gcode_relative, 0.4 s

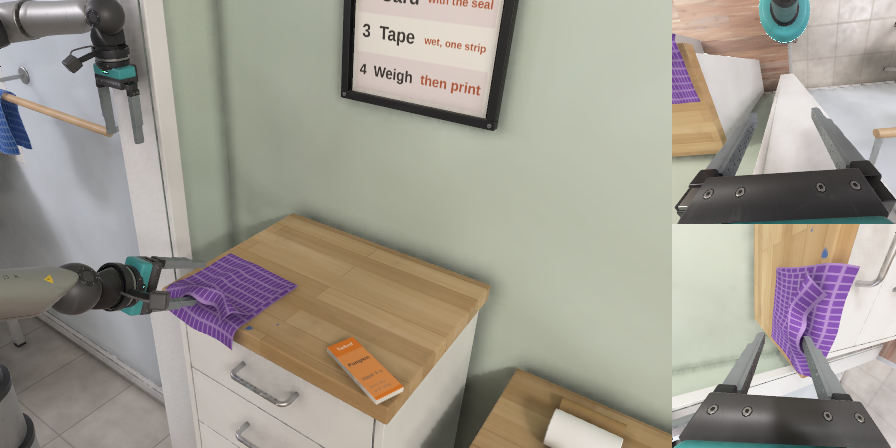R 254 -382 1070, 89 4 -46, -46 -2 -89, 55. L 398 -39 1220, 0 0 -100, 0 100 0, 80. Camera -252 -1021 1617, 72 50 -48, 58 -82 3

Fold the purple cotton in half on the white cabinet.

T1 G91 G1 X-0.3 Y1.5 Z-14.6 A-0.6 B10.8 C-1.3 S0.3
